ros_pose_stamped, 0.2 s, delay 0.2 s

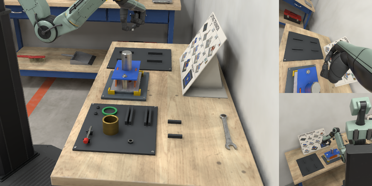R 516 286 1088, 3 3 -100, 20 98 4, 4, tips 22 39 128, 24 70 131, 8 54 76, -13 52 68. Base. Camera 1238 -874 1512, -45 76 -47, 86 51 1
pose: {position: {x: 0.5164, y: 0.2856, z: 1.0882}, orientation: {x: 0.103, y: 0.994, z: 0.019, w: 0.011}}
gripper: {position: 0.0040}
thumb: {thumb_x: 0.0225, thumb_y: 0.0389, thumb_z: 0.1280}
index: {index_x: 0.0242, index_y: 0.0700, index_z: 0.1308}
middle: {middle_x: 0.0083, middle_y: 0.0539, middle_z: 0.0761}
ring: {ring_x: -0.0135, ring_y: 0.0520, ring_z: 0.0676}
base: {forward: 0.0000, left: 0.0000, turn_left: 0.000}

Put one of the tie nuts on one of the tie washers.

pose: {position: {x: 0.5051, y: 0.2872, z: 0.9944}, orientation: {x: 0.076, y: 0.997, z: 0.020, w: 0.008}}
gripper: {position: 0.0000}
thumb: {thumb_x: 0.0227, thumb_y: 0.0446, thumb_z: 0.1256}
index: {index_x: 0.0253, index_y: 0.0634, index_z: 0.1276}
middle: {middle_x: 0.0083, middle_y: 0.0531, middle_z: 0.0766}
ring: {ring_x: -0.0135, ring_y: 0.0521, ring_z: 0.0676}
